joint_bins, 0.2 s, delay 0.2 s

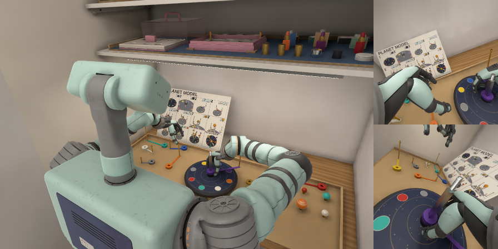R joints 83 33 -88 76 -80 40 165, 508 39 59, -26 17 -95, 55 83 0, 35, tips 13 6 104, 13 71 105, 5 37 60. L joints 38 50 -17 123 80 -103 102, 491 188 192, 9 -43 -90, -98 -20 0, 36, tips 13 -6 104, 12 -72 105, 5 -36 62. Torso joints 300. Base. Camera -220 -345 737, 72 50 -48, 54 -84 -6

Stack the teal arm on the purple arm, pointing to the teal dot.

129 129 129 128 129 131 127 111 128 128 128 128 128 128 128 128 128 128 128 128 128 128 128 128 113 128 128 128 128 128 128 128 128 128 128 128 128 128
